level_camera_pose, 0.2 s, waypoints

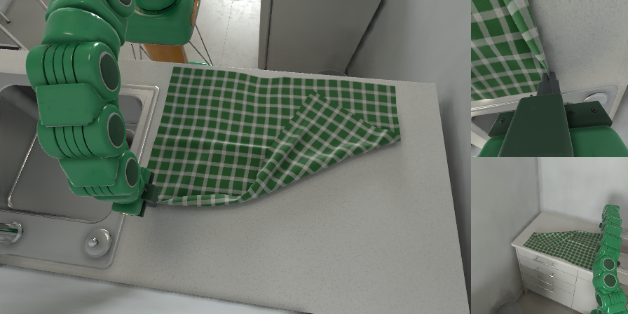R -233 622 125, 0 100 -2, -15 -2 -99, 3. Camera 1564, -4 93 35, 100 5 0
R442656281500600498485498401003

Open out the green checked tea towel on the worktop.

R442657281500600498486498401003
